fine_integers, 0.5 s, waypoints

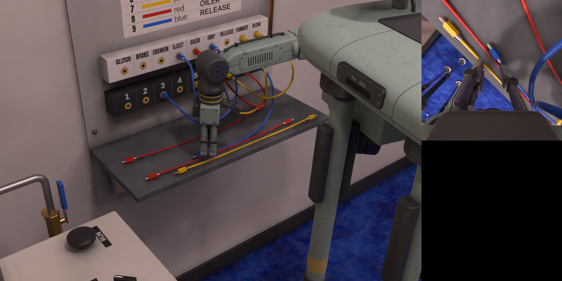R 564 226 845, 4 3 -100, 91 -41 2, 31. Base. Camera -605 657 1637, 80 -30 -53, -35 -94 -1
56377,22613,84549,-26327,-16969,-740,3053,0,0,0

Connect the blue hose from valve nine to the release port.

58379,23163,84147,-19931,-24137,-765,3054,-2,-1,0
